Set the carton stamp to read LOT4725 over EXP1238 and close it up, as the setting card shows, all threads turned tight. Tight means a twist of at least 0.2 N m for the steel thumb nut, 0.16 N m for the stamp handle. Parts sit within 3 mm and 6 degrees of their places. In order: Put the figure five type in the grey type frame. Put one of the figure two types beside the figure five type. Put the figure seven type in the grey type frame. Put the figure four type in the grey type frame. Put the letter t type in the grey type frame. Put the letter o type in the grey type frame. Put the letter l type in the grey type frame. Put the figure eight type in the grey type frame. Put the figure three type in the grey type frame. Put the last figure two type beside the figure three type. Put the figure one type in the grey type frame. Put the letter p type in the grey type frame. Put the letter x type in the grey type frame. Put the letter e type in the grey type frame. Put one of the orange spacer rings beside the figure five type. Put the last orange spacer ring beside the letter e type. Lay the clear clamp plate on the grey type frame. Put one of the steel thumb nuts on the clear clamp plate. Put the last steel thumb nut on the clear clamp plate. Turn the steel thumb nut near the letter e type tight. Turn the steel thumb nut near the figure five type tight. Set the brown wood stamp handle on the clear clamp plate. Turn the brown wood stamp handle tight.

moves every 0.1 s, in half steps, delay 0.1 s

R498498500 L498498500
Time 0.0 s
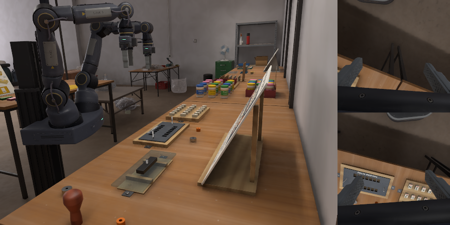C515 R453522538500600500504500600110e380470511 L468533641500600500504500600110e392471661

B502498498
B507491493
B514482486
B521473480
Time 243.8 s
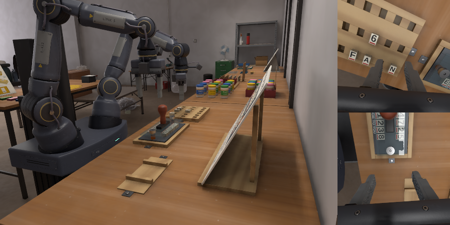C515 R481544469500600500594500467065e404467471 L513565552500600500491500400038e451476590

hold
hold
hold
hold
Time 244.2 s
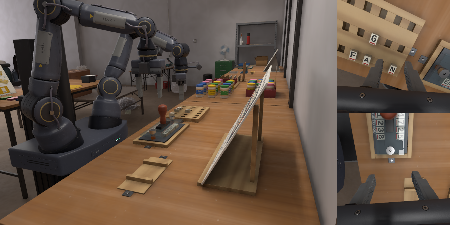C515 R481545469500600500595500467065e404467471 L513565552500600500491500400038e451476590

hold
hold
hold
hold
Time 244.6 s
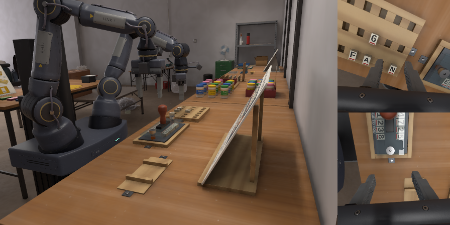C515 R481545469500600500595500467065e404467471 L513565552500600500491500400038e451476590

done
